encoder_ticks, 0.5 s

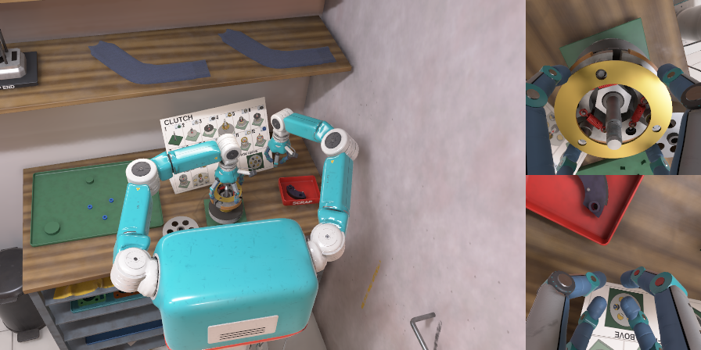R joints 106 47 -118 69 125 -66 -41, 576 -269 127, 0 1 -100, 34 94 1, 24, tips 0 -19 123, 19 0 123, 0 19 123, -19 0 123. L joints 94 14 -70 76 -89 94 -76, 436 -50 158, -1 0 -100, -91 -41 1, 106, tips 0 60 124, 59 0 123, 0 -59 124, -59 0 123. Torso joints 413. Base. Camera -672 176 1555, 63 -20 -75, -21 -97 9
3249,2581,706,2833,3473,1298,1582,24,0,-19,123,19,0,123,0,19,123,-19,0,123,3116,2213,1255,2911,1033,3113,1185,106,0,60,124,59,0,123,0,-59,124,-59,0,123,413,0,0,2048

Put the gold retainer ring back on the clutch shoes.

3249,2581,706,2833,3473,1298,1582,25,0,-18,123,18,0,123,0,19,123,-19,0,123,3111,2212,1252,2913,1029,3109,1186,91,0,59,124,55,0,124,0,-56,124,-55,0,124,413,0,0,2048
